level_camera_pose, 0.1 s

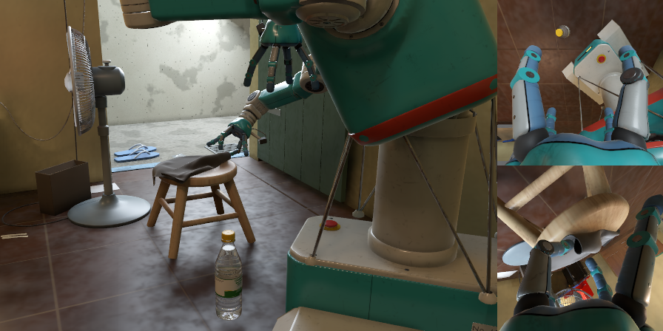R -77 395 1509, -53 67 -52, -48 -74 -47, 30, tips 0 -21 123, 95 0 110, 0 22 123, -92 0 112. L 67 109 975, 0 100 0, 33 0 94, 126, tips 0 73 123, 73 0 123, 0 -73 123, -73 0 123. Camera 670, 0 28 96, 100 -1 0
R481599627447567448452426453030t500500500i500500500m500500500r500500500 L517527494500600500533500594126t500500500i500500500m500500500r500500500

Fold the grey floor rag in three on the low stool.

R479599625448567448453426452029i502500498r496500496
